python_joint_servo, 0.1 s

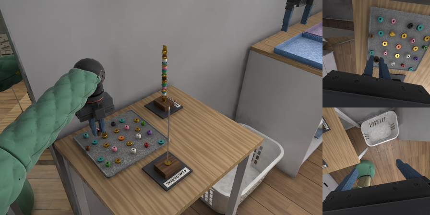R joints -9 122 27 113 -55 91 -146, 594 -440 364, 0 0 -100, 0 -100 0, 110. L joints 102 53 -97 106 97 -90 50, 762 283 117, 0 0 -100, -4 -100 0, 15. Torso joints 483. Base. Camera 106 528 712, 64 -49 -60, -60 -80 1
right.servo_j([-0.161, 2.137, 0.476, 1.967, -0.954, 1.581, -2.556])
right.gripper.move(0.110)
left.servo_j([1.780, 0.929, -1.695, 1.842, 1.695, -1.575, 0.869])
left.gripper.move(0.015)
torso.move(0.483)
base.move(0.000, 0.000, 0.000)

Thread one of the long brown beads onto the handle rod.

right.servo_j([-0.165, 2.133, 0.472, 1.973, -0.960, 1.574, -2.553])
left.servo_j([1.816, 0.927, -1.667, 1.870, 1.733, -1.620, 0.878])
left.gripper.move(0.013)
torso.move(0.488)
